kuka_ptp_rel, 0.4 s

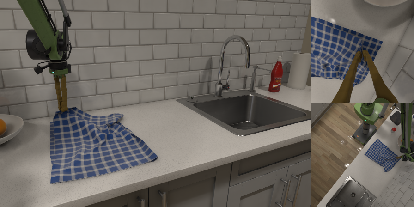R joints -69 43 129 -1 90 43, 336 745 1004, 0 -1 -100, -44 90 -1, 2. Torso joints 359. Camera 251 -263 1352, 42 85 -33, 90 -44 1

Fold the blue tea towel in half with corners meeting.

PTP_REL {A1 -1.58, A2 4.39, A3 3.43, A4 -0.05, A5 -0.02, A6 3.41}
GRIP(3.7)
